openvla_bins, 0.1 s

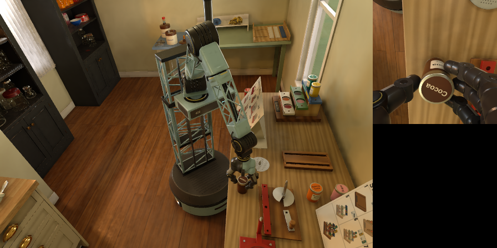R 282 287 1176, 12 76 64, 97 3 -23, 50, tips 0 -35 176, 30 23 178, 0 38 178, -30 23 178. Base. Camera 1084, -12 -76 -64

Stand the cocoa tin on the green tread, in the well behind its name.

128 127 127 128 128 128 55 128 133 126 128 126 127 128 125 127 128 124 127 128 128 128
